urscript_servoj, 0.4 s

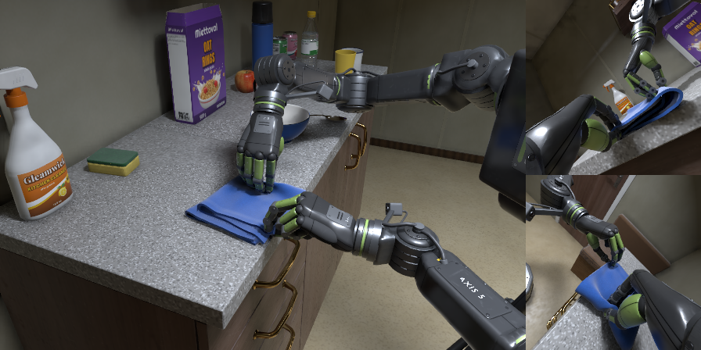R joints 33 65 -18 107 93 -78 -29, 442 -311 33, 3 2 -100, 57 82 3, 4, tips 14 31 125, 19 50 125, 4 50 126, -13 47 122, -28 49 109. L joints 55 10 -88 101 -37 -50 90, 477 -193 23, 63 -53 -56, -44 35 -83, 0, tips 16 -40 123, 24 -54 125, 7 -55 124, -10 -42 56, -22 -42 51. Torso joints 350. Camera 709 340 453, -32 -81 -49, -93 36 0
servoj([0.5800, 1.1387, -0.3182, 1.8627, 1.6199, -1.3542, -0.5105]) # right
rq_move(245) # right
set_thumb([0.014, 0.031, 0.125]) # right
set_index([0.019, 0.050, 0.125]) # right
set_middle([0.004, 0.050, 0.126]) # right
set_ring([-0.013, 0.047, 0.122]) # right
set_little([-0.028, 0.049, 0.109]) # right
servoj([0.9560, 0.1720, -1.5365, 1.7604, -0.6469, -0.8731, 1.5759]) # left
rq_move(255) # left
set_thumb([0.016, -0.040, 0.123]) # left
set_index([0.024, -0.054, 0.125]) # left
set_middle([0.007, -0.055, 0.124]) # left
set_ring([-0.010, -0.042, 0.056]) # left
set_little([-0.022, -0.042, 0.051]) # left
set_torso([0.350])

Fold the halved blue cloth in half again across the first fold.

servoj([0.5959, 1.1339, -0.3221, 1.8166, 1.5861, -1.3422, -0.4845]) # right
rq_move(255) # right
set_thumb([0.017, 0.058, 0.116]) # right
set_index([0.019, 0.035, 0.119]) # right
set_middle([0.004, 0.044, 0.123]) # right
set_little([-0.028, 0.050, 0.109]) # right
servoj([1.0143, 0.1301, -1.5316, 1.7213, -0.4824, -0.8786, 1.5009]) # left
set_thumb([0.016, -0.048, 0.121]) # left
set_index([0.023, -0.049, 0.123]) # left
set_middle([0.006, -0.052, 0.123]) # left
set_ring([-0.010, -0.043, 0.056]) # left
set_little([-0.021, -0.042, 0.051]) # left
